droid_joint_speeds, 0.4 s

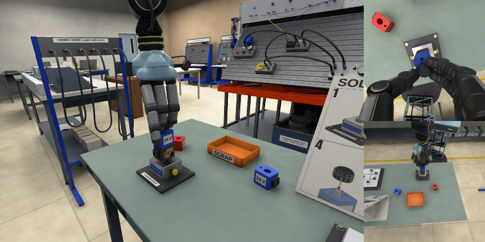R joints -16 29 -20 107 13 47 78, 689 -1 967, 0 0 -100, 2 -100 0, 18, tips 0 -22 175, 30 9 177, 0 20 178, -30 95 176. Torso joints 471. Camera 574 -483 1135, 34 88 -33, 93 -37 -4

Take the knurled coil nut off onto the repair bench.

[0.27, -0.02, 0.32, -0.02, -0.21, 0.00, -1.21, 0.98, 0.000, 0.000, 0.000, 0.000, 0.000, 0.000, 0.000, 0.000, 0.000, 0.000, 0.000, 0.000, 0.000]
